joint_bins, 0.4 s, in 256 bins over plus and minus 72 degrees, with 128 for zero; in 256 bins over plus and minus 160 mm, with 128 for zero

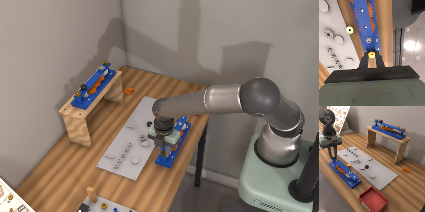R joints -75 41 -65 120 50 52 77, 430 175 64, 0 0 -100, -99 11 0, 20. Torso joints 494. Camera 122 903 1025, 30 -67 -67, -92 -39 -2

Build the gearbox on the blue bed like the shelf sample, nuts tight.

127 130 126 128 130 129 134 1 129
